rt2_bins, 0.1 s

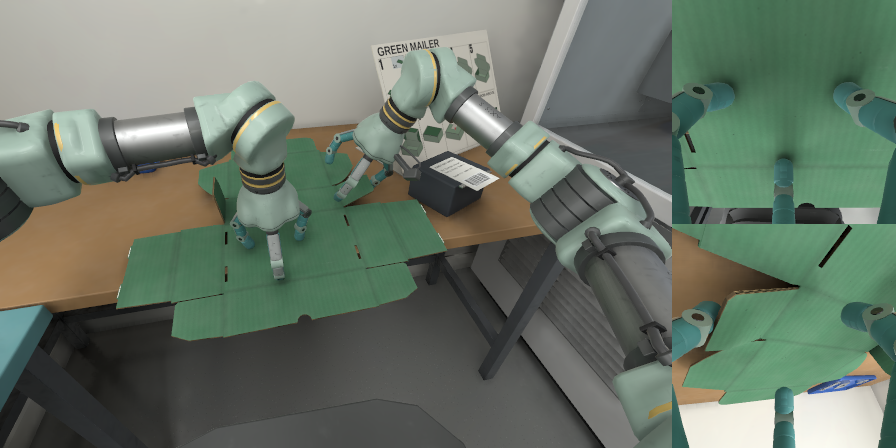R 658 -130 68, 26 46 -85, -16 89 43, 97, tips 0 -58 146, 48 28 147, -48 28 147. L 526 20 21, 14 1 -99, 55 -83 7, 84, tips 0 50 146, 43 -25 147, -43 -25 147. Base. Camera 110 -16 400, 77 -13 -63, -17 -99 0

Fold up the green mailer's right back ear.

0 128 137 131 128 134 128 83 128 128 128 128 128 128 128 128 128 128 128 127 127 133 128 101 128 128 128 128 128 128 127 128 128 128 128 128
